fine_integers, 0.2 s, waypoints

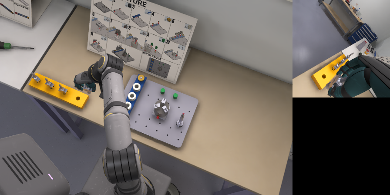R 303 315 150, 0 0 -100, -25 97 0, 29, tips 13 17 106, 18 60 106, 3 59 105. Base. Camera 9 -63 1126, 34 16 -93, 44 -90 1
30317,31503,15022,-3919,31139,3,2930,1349,1745,10623,1798,5958,10561,308,5913,10525,0,0,0

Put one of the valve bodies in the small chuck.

32015,26322,17309,-3317,31246,-33,1421,1369,3022,10399,1773,5279,10453,337,5259,10345,7,7,0
